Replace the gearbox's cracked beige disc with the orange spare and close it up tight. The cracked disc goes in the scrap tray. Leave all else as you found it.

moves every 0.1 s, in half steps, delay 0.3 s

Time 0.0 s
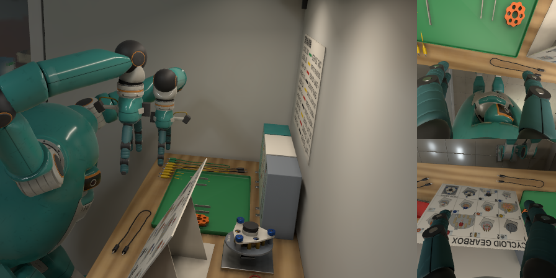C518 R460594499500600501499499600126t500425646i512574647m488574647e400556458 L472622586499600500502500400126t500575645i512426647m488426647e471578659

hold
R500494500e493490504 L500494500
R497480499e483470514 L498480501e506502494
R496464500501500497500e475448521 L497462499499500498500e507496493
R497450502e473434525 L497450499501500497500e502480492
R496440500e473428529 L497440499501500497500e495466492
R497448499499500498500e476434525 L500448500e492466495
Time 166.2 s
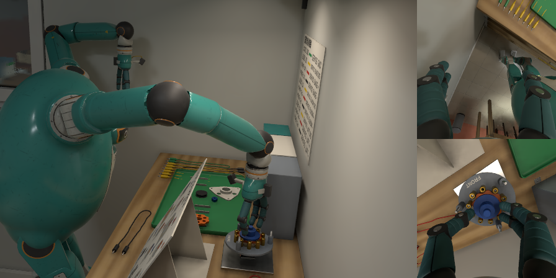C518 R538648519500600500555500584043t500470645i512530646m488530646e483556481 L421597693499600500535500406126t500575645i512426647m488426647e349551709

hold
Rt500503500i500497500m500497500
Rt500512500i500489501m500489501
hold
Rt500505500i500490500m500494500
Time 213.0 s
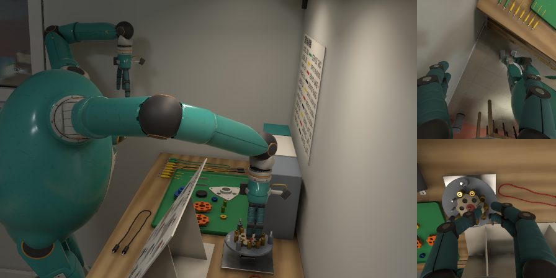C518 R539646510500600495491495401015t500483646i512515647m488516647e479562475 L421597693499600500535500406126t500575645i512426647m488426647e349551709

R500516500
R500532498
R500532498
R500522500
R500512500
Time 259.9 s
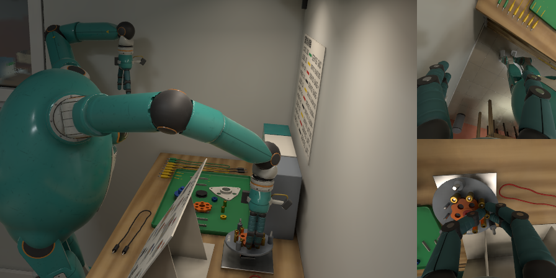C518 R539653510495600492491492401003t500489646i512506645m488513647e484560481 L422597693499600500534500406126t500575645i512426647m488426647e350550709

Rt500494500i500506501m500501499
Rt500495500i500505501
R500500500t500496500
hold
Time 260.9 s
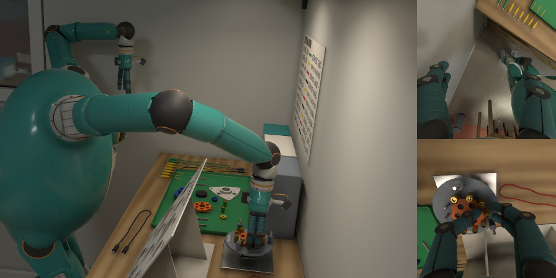C518 R539652510495600492491492401017t500481645i512515646m488516646e484560481 L422597693499600500534500406126t500575645i512426647m488426647e350550709

R499460502
R495454505
R487462522e489478498
R478474544502500500500
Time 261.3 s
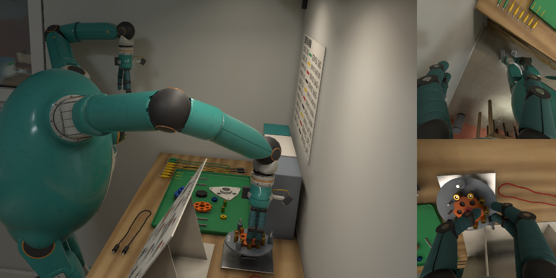C518 R539647510495600492491492401016t500482646i512516646m488516646e482558480 L422597693499600500534500406126t500575645i512426647m488426647e350550709

R469484575504500499500
R464492597504500499500
R465498611505500497500
R464504616505500497500e530486546
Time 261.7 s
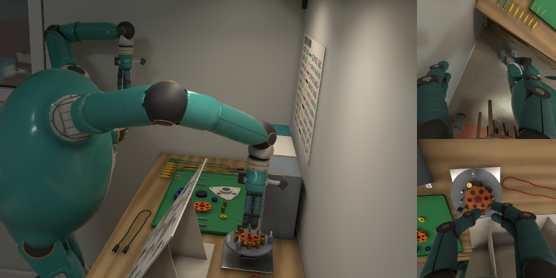C518 R534641520496600494491493401016t500483645i512516646m488516646e481555481 L422597693499600500534500406126t500575645i512426647m488426647e350550709

R467514617506500499500
R471522618506500499500
R474534615507500496500
R479546608507500496500e541512576
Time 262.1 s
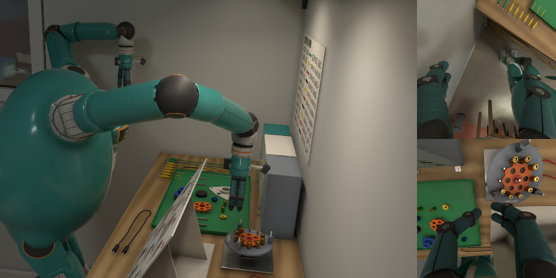C518 R527641545498600497491497400016t500483645i512516646m488516646e488552491 L422597693499600500534500406126t500575645i512426647m488426647e350550709

R486560586506500499500
R497566563506500499500
R504558534
R505544513
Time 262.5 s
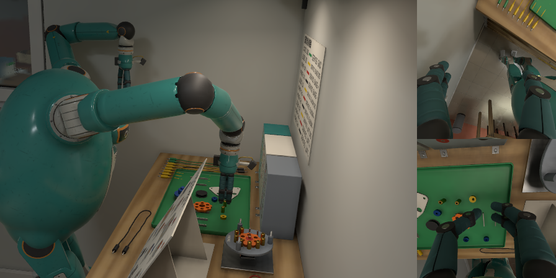C518 R522652568499600501491501400016t500483645i512516646m488516646e497556507 L422597693499600500534500406126t500575645i512426647m488426647e350551709

R503522503501500498500
hold
R500500500
hold
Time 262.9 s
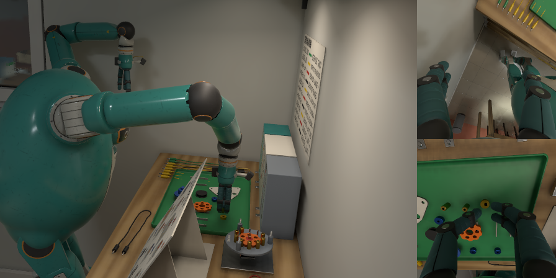C518 R522661573500600503490503401016t500483645i512516646m488516646e500561512 L422597693499600500534500406126t500575645i512426647m488426647e350551709

hold
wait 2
R502514501
R503526503
R503528503
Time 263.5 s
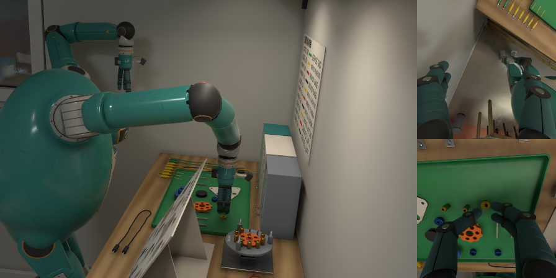C518 R522661573500600503491504400016t500483645i512516646m488516646e500561512 L422597693499600500534500406126t500575645i512426647m488426647e350551709

R502520501
R500510500
hold
hold
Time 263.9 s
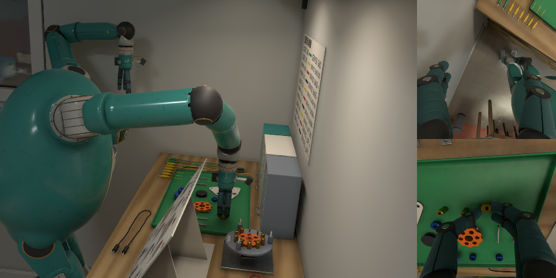C518 R523666573500600503491503400016t500483645i512516646m488516646e501564514 L422597693499600500534500406126t500575645i512426647m488426647e350551709

Rt500505500i500496500m500495500
hold
Rt500505500i500496500
Rt500505500i500495500m500495500
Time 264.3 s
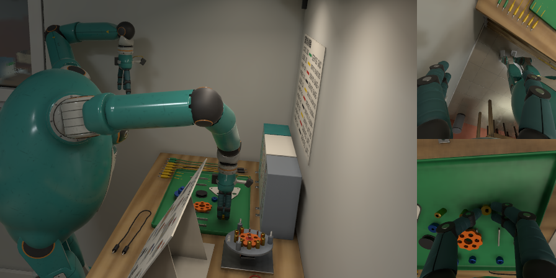C518 R523667573500600503491504400014t500484645i512515646m488515646e501564514 L422597693499600500534500406126t500575645i512426647m488426647e350551709

Rt500505500i500495500m500495500
Rt500505500m500495500
Rt500505500i500500499m500500499
Rt500504498i500497498m500497498
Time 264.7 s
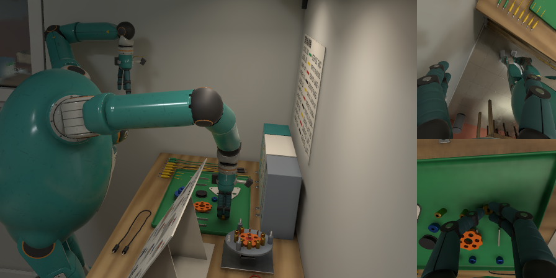C518 R523667573500600503491504400003t500489646i512510647m488510647e501564514 L422597693499600500534500406126t500575645i512426647m488426647e350551709

Rt500508496i500493497m500493497
Rt500511494i500490496m500489496
Rt500511494
Ri500490496
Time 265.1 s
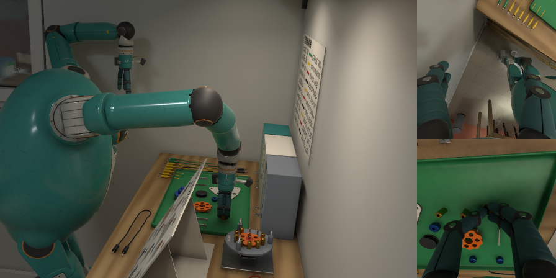C518 R523666573500600504491504400000t500492645i512510646m488509647e501564514 L422597693499600500534500406126t500575645i512426647m488426647e350551709

hold
R500500500
hold
R500498500
R500490500
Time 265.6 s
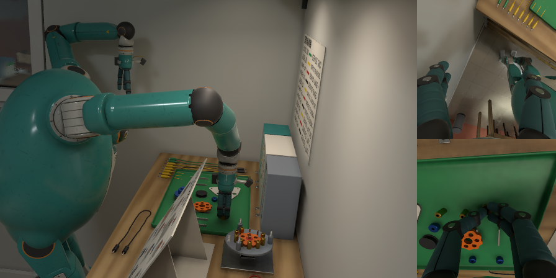C518 R523666573500600503491503400000t500492645i512509646m488509647e501564514 L422597693499600500534500406126t500575645i512426647m488426647e350551709

R500478500
R499458494
R496434483e481460472
R498422459e470452452
R506424433
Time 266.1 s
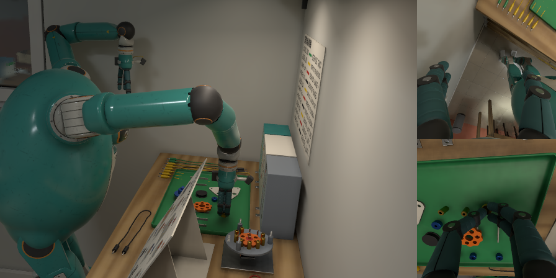C518 R523661573501600503491504401000t500492645i512509646m488509647e500562512 L422597693499600500534500406126t500575645i512426647m488426647e350551709

R513438408
R522452394500500502500
R530464386
R533478383
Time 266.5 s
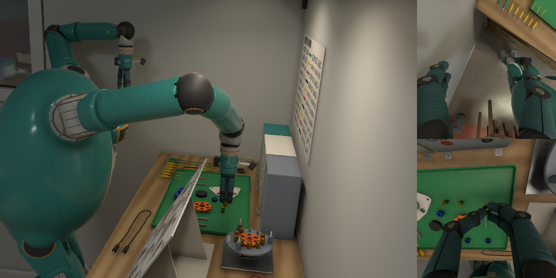C518 R524645559501600504491504401000t500492645i512509646m488509647e492553497 L422597693499600500534500406126t500575645i512426647m488426647e350550709

R536490386e460506446
R538500392e467506459
R535508413e482508476
R529518440
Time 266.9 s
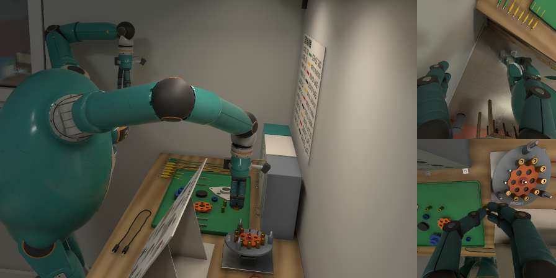C518 R531640534500600504490504401000t500492645i512509646m488509647e482554481 L422597693499600500534500406126t500575645i512426647m488426647e350550709

R521520466
R509528487
R503526497
hold
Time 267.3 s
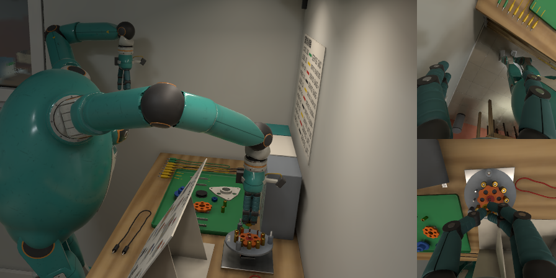C518 R538643519500600504491504401000t500492645i512509646m488509647e480556478 L422597693499600500534500406126t500575645i512426647m488426647e350551709

hold
hold
hold
hold
